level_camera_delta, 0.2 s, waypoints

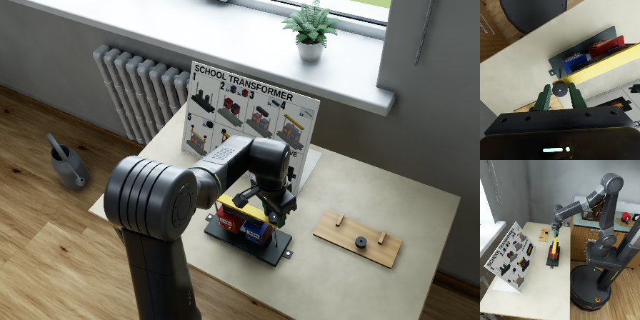R -7 945 594, 0 100 -1, -62 0 79, 36. Base. Camera 1110, -8 77 64, 100 10 0

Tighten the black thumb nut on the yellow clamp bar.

R500500500501500500464
